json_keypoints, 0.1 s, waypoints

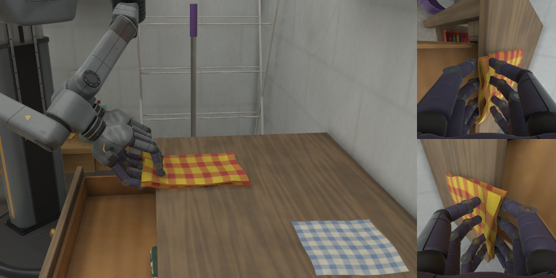R 731 -143 801, 44 57 -69, -46 -52 -72, 18, tips 23 -20 176, 22 18 176, -22 18 176, -22 -20 176. L 648 -76 799, 47 56 -68, 44 52 73, 1, tips 22 12 176, 22 -8 177, -22 -9 177, -22 13 177. Camera 1467 -866 1314, -57 73 -38, 79 62 1
{"right": {"points": [677.5, -211.6, 884.6, 739.5, -133.4, 815.2, 721.8, -153.4, 787.6], "thumb": [22.5, -20.0, 175.5], "index": [22.1, 17.6, 176.2], "middle": [-22.1, 18.2, 175.9], "ring": [-22.1, -20.2, 175.6]}, "left": {"points": [591.1, -142.6, 881.6, 652.4, -70.5, 807.1, 643.2, -81.4, 791.9], "thumb": [21.8, 11.7, 176.4], "index": [22.1, -8.5, 176.8], "middle": [-22.1, -8.5, 177.0], "ring": [-22.1, 12.6, 177.1]}}

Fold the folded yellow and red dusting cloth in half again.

{"right": {"points": [677.3, -213.4, 883.3, 737.3, -136.4, 811.6, 722.4, -152.8, 788.7], "thumb": [22.5, -14.8, 175.5], "index": [22.1, 16.1, 175.3], "middle": [-22.1, 11.7, 175.9], "ring": [-22.1, -15.1, 175.6]}, "left": {"points": [591.2, -142.2, 881.9, 652.3, -70.4, 807.1, 643.5, -80.8, 792.5], "thumb": [21.9, -24.1, 155.0], "index": [22.1, 41.2, 140.3], "middle": [-22.1, 41.9, 140.4], "ring": [-22.1, -38.7, 141.4]}}
